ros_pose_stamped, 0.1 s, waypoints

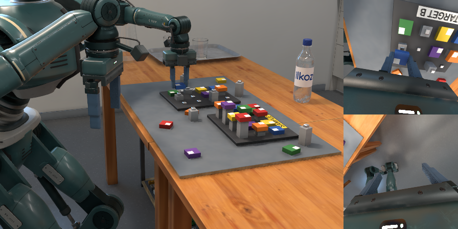R 355 -324 974, 0 0 -100, 0 -100 0, 110. L 368 391 823, 0 0 -100, 89 46 0, 35. Base. Camera 678 -1183 1308, -20 92 -35, 98 21 0
right_pose: {position: {x: 0.3548, y: -0.3242, z: 0.9736}, orientation: {x: -1.000, y: 0.000, z: 0.000, w: 0.000}}
right_gripper: {position: 0.1100}
left_pose: {position: {x: 0.3681, y: 0.3914, z: 0.8230}, orientation: {x: 0.520, y: 0.854, z: 0.000, w: 0.001}}
left_gripper: {position: 0.0354}
base: {forward: 0.0000, left: 0.0000, turn_left: 0.000}

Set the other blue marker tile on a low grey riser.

right_pose: {position: {x: 0.3549, y: -0.3241, z: 0.9737}, orientation: {x: -1.000, y: 0.000, z: 0.000, w: 0.000}}
left_pose: {position: {x: 0.3655, y: 0.3999, z: 0.8149}, orientation: {x: 0.496, y: 0.869, z: 0.000, w: 0.000}}
left_gripper: {position: 0.0271}
base: {forward: 0.0007, left: 0.0005, turn_left: 0.001}
